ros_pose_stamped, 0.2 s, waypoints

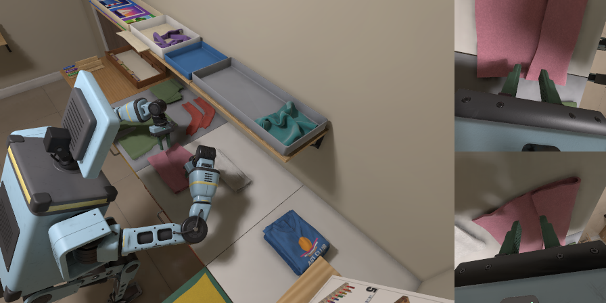R 562 -108 817, -17 38 -91, -98 0 19, 33. L 559 119 816, -18 -38 -91, -98 0 19, 33. Base. Camera 194 -767 1831, 44 49 -75, 77 -64 3
right_pose: {position: {x: 0.5619, y: -0.1083, z: 0.8170}, orientation: {x: -0.675, y: 0.705, z: 0.203, w: 0.071}}
right_gripper: {position: 0.0332}
left_pose: {position: {x: 0.5589, y: 0.1190, z: 0.8158}, orientation: {x: 0.703, y: -0.678, z: 0.070, w: 0.205}}
left_gripper: {position: 0.0326}
base: {forward: 0.0000, left: 0.0000, turn_left: 0.000}

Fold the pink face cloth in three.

right_pose: {position: {x: 0.5802, y: -0.1066, z: 0.8226}, orientation: {x: -0.685, y: 0.702, z: 0.175, w: 0.085}}
left_pose: {position: {x: 0.5762, y: 0.1194, z: 0.8222}, orientation: {x: 0.702, y: -0.684, z: 0.086, w: 0.176}}
base: {forward: 0.0001, left: 0.0000, turn_left: 0.000}
